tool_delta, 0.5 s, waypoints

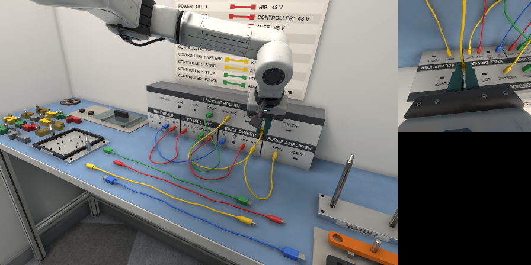R 200 268 601, 16 87 47, -95 0 32, 11. Base. Camera 407, 2 44 90, 100 -4 0

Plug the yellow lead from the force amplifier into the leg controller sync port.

R484493518509499514489 B500500500
